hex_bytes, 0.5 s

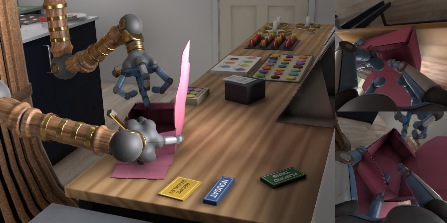R -85 571 1349, 14 33 93, 99 0 -15, 170, tips 0 -96 180, 32 6 190, 1 93 181, -20 1 187. L -94 511 1514, 17 82 -54, -16 57 81, 14, tips 0 -1 178, 35 0 132, 0 -35 132, -34 0 132. Base. Camera 1411, -2 34 94, 100 5 0

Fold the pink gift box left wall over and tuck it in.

80080080080080080035380080080080080080080080080080080080080082E8407AA824815EA3800814818800800800800800800800800800800800800
